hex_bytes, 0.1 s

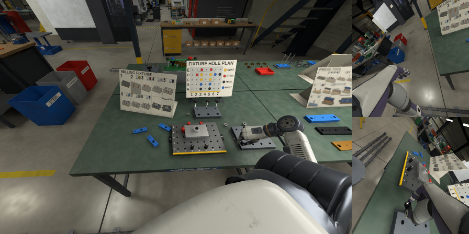R 365 566 338, 1 99 12, -97 -1 23, 6, tips 15 32 124, 16 61 125, 7 45 62, -10 42 56, -22 42 51. L -579 280 24, 0 100 0, 47 0 -88, 96, tips 15 12 123, 21 -106 124, 4 -106 125, -13 -107 122, -28 -104 102. Base. Head -28 47. Camera 1496, 0 73 69, 100 0 0

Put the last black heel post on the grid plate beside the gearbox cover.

7B38837FA7F58D1854FFF800800800800800800800800800800800800800800800800800800800800800000800800800800800800800800800800800800800800800800800800800800
